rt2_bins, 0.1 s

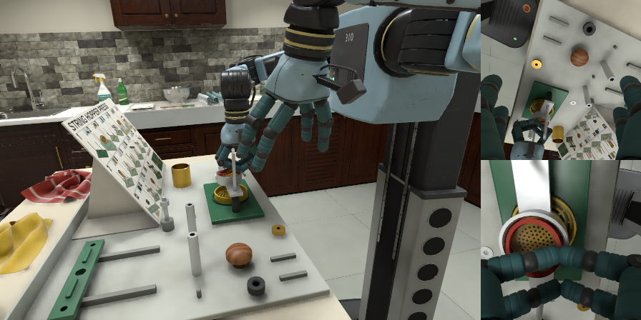R 377 6 102, 0 0 -100, -99 -17 0, 0, tips 18 -6 109, 19 5 108, -19 6 109, -19 -7 109. L 314 280 250, 13 -22 -97, 85 52 0, 112, tips 18 66 131, 19 -66 131, -19 -66 131, -19 66 131. Base. Camera 398 680 377, -3 -94 -34, -100 5 -4

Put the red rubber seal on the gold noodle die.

0 127 128 128 128 128 128 255 128 128 128 128 128 128 128 128 128 128 128 128 128 128 128 128 128 128 0 128 128 128 128 128 128 128 128 128 128 128 128 128 128 128
